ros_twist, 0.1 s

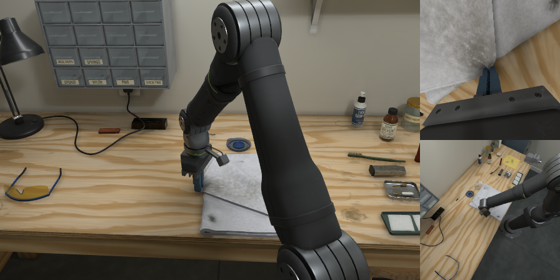R 527 -142 17, 1 0 -100, -45 89 -1, 3. Camera -208 415 760, 65 -54 -54, -65 -76 -3

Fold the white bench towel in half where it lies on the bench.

twist: {linear: {x: -0.037, y: -0.081, z: 0.050}, angular: {x: 0.00, y: 0.00, z: -0.17}}
gripper: {position: 0.004}
